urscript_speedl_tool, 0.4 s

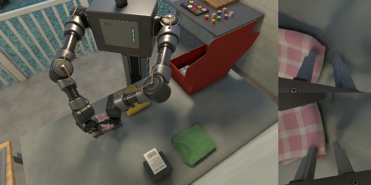R -279 967 392, 17 97 19, 44 10 -89, 31. L -195 967 430, -14 99 4, 45 10 -89, 31. Base. Camera 1777, -4 82 58, 100 5 0

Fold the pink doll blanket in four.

speedl(in_tool([-0.003, 0.003, 0.016, 0.03, 0.00, 0.01]), a=5) # right
rq_move(184) # right
speedl(in_tool([0.002, 0.003, 0.016, 0.02, 0.00, 0.00]), a=5) # left
rq_move(183) # left
set_base([0.000, 0.000, 0.000])
